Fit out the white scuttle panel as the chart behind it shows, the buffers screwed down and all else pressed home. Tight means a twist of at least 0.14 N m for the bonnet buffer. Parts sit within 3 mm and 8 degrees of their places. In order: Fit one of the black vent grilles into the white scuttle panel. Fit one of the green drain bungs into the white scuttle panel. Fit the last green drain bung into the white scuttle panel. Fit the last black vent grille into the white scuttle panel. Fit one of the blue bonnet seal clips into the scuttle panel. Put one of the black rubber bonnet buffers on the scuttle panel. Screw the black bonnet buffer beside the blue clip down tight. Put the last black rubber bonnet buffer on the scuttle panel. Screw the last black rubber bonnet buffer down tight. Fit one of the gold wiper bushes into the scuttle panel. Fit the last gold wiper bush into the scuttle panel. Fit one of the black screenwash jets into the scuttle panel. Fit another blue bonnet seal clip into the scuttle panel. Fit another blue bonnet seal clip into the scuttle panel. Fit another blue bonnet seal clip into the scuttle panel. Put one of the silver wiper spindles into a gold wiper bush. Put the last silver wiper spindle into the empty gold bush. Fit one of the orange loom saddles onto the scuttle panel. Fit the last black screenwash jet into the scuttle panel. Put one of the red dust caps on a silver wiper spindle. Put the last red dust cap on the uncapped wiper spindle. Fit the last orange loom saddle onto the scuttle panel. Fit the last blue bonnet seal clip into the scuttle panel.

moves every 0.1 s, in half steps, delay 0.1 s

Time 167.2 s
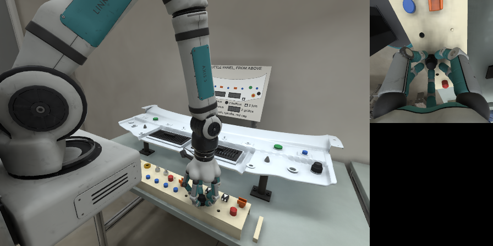C519 R515605368500600500597500474036t500474647i525492647m515521647r484521647l475492647e488445352

hold
R498502499
Rt500502500i498501500m499499500r501498500l502500500
R500498498t500505500i495502500m497496500r503496500l505501500
Rt500505500r503496500
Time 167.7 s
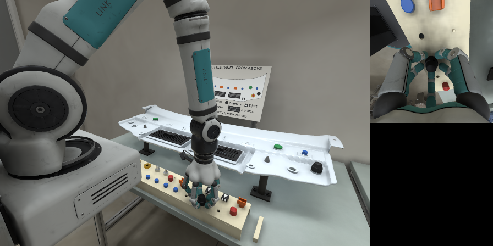C519 R515606368500600500597500474033t500476647i523492647m515520647r485520647l477492647e488446352

Rt500505500i495502500m497496500r504495500l505502500
Rt500505500i495502500m497496500r504495500l505502500
Rt500505498i493502497m496494497r505494497l507502497
Rt500516491i478507486m487482487r514481486l522507486
Rt500525482i466511473m479472474r521471472l534511473
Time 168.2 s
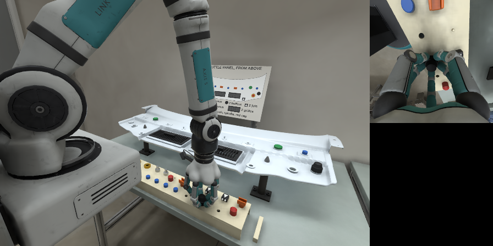C519 R515606368500600500597500474025t500480647i519494647m512517647r488517647l481494647e488446352

Rt500528480i464512469m477469470r523468468l536512469
Rt500527481i465512470m478470471r522468469l536512470
Rt500526482i465511471r521468470l535512471
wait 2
R500488498
R498474499500498500500
